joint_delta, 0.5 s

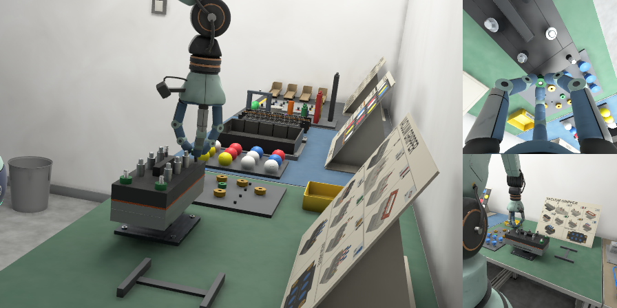R joints -8 22 110 -2 41 -93, 441 60 137, -1 0 -100, -20 98 0, 14, tips 0 -13 147, 14 8 146, -13 8 146. Torso joints 275. Base. Camera 529 -1017 401, -2 97 -24, 99 4 10

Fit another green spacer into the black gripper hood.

R500513503499484501486t500508496i490494495m511493494
